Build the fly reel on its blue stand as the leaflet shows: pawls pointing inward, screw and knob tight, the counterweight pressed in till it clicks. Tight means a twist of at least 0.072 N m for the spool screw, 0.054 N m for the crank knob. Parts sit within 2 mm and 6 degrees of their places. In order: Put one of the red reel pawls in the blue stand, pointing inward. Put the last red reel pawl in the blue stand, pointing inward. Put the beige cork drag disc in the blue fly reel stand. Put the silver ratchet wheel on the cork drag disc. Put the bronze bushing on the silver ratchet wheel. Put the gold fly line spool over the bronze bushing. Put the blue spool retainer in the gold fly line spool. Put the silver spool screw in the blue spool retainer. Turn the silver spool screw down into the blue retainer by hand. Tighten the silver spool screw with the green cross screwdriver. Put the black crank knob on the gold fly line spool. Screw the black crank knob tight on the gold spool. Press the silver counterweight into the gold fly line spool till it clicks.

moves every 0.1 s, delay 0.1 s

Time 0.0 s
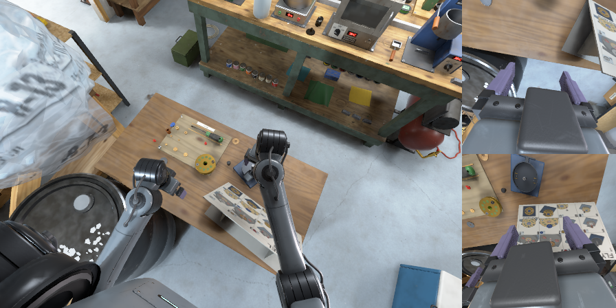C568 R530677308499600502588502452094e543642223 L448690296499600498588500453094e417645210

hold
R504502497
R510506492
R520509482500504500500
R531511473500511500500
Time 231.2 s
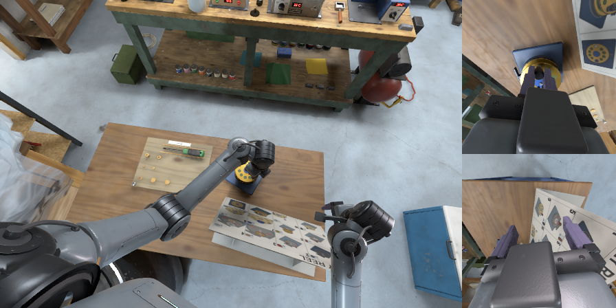C567 R582678260501600502504502400094e563646179 L528701311498600501421499439020e459641264

L501500501
hold
hold
hold
L501500501500498499500
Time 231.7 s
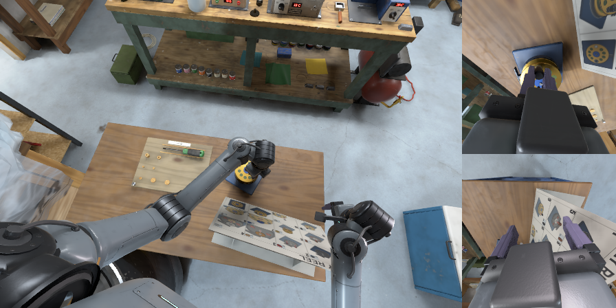C567 R582678260501600502504502400094e563646179 L528701311498600501421499438020e459641264

L501500501501496499500
L501500501
hold
hold
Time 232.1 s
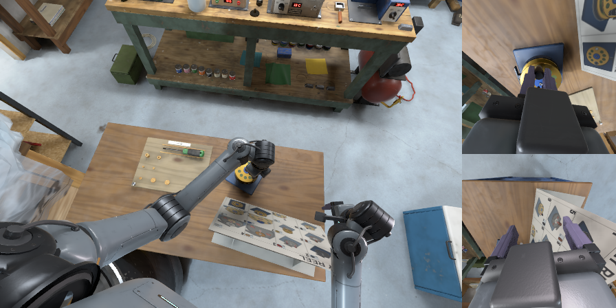C567 R582678260501600502504502400094e563646179 L528701311499600501424500436020e458641263

L501500501500500499515
L501500501500500499510
hold
L501500500
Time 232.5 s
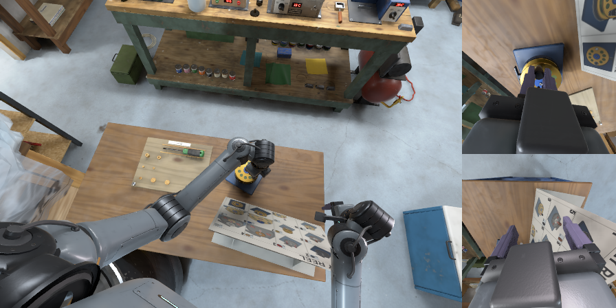C567 R582678260501600502504502400094e563646179 L528701312499600501424500435020e458641263

hold
hold
hold
Le498502495
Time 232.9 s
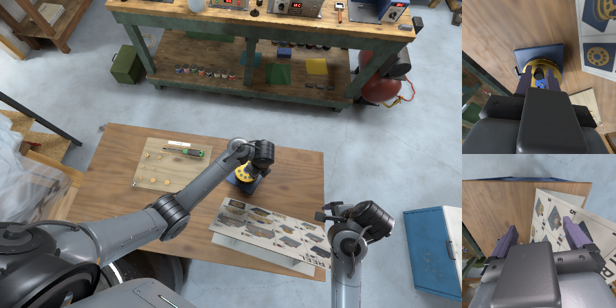C567 R582678260501600502504502400094e563646179 L528701311499600501424500435030e458641263

Le496504491
Le496504491
Le496503493
hold
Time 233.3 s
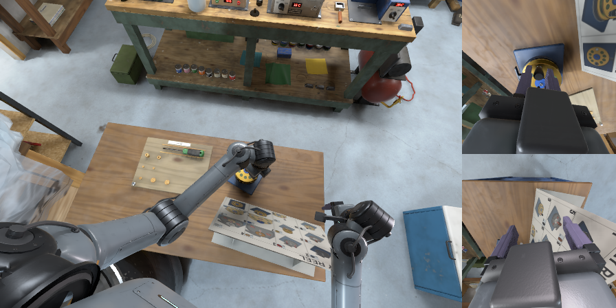C567 R582678260501600502504501400094e563646179 L528701311499600501424500435030e457642261

Le496502495
L500495500
L499487499
L494481502
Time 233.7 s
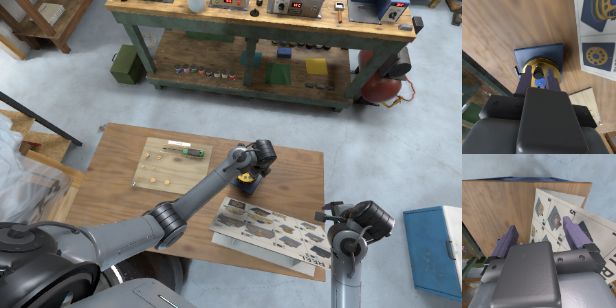C567 R582678260501600502504501400094e563646179 L528699311499600501424500435030e456643258

L485480504500499500500
L472486505500495501500
L458495507500491501500
L449502509500488500500
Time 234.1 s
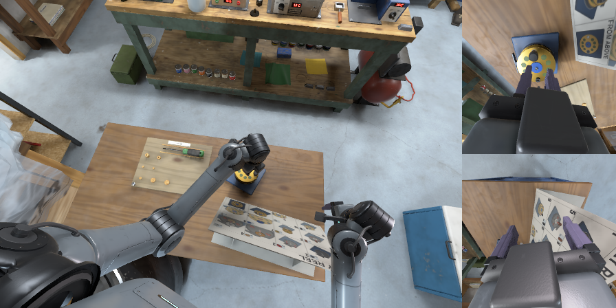C567 R583678260501600502504502400094e562646179 L519692313499600501427500432030e454644254

L447506508500485500500e473507482
L448508507500484500500e474506483
L450509507500484500500
L450508505500484501500
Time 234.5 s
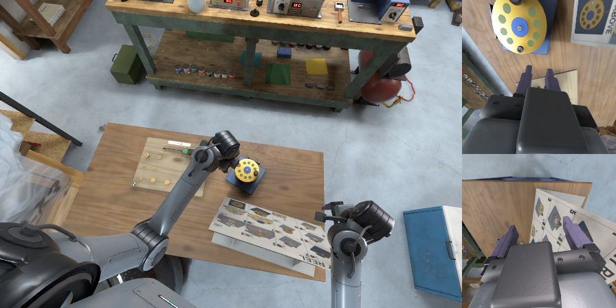C567 R582679260501600502504502400094e562646179 L496695317500600501444500417030e443648246

L449507504500484501500
L448507502500485500500
L449507501500485500500
L449508499500484501500
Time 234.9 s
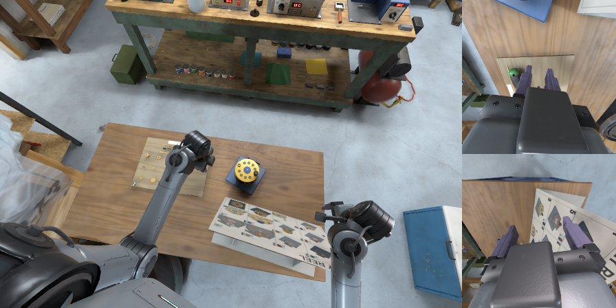C567 R582678260501600502504502400094e562646179 L473698319499600500466500406030e437648238

L449508498500484501500
L449508496500484500500
L449508495500484500500
L449507494500485501500
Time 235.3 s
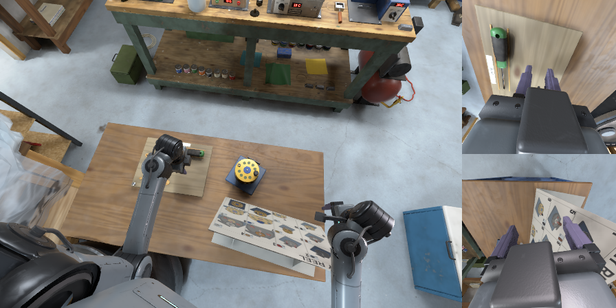C567 R582678260501600502504502400094e562646179 L451701318499600500490500401030e435648230

L448507494500485501500
L449507493500484500500
L451507492500484500500
L451507491500484501500
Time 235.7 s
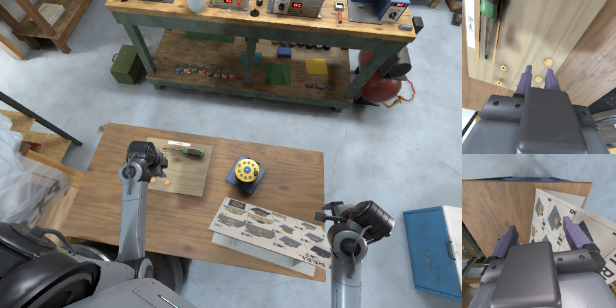C567 R582678260501600502504502400094e562646179 L428704316500600500514500401030e437647226

L449507490500484501500
L449508488500486501500
L452511486500488501500
L460513487500491500500
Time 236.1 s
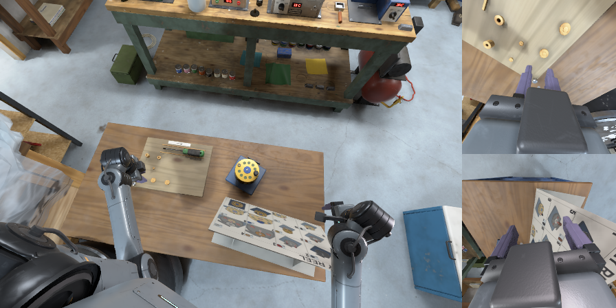C567 R582678260501600502504502400094e563646179 L405708311499600499536500407030e439647227

L471513491500495500500
L484511495
L493510497500499501500
L498508499
